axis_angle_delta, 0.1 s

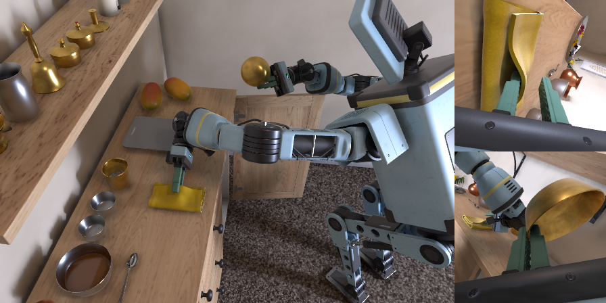R 480 318 992, 0 99 17, 71 -12 69, 4. L 380 730 843, -60 62 -50, -35 36 86, 26. Camera -258 1027 1687, 56 -43 -71, -61 -79 0

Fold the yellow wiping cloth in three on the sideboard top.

right position: 0.0 0.0 0.1; rotation: 0.08 -0.99 -0.10 0.2; gripper: 0.0
left position: 0.5 -0.5 0.5; rotation: -0.75 -0.66 0.00 1.6
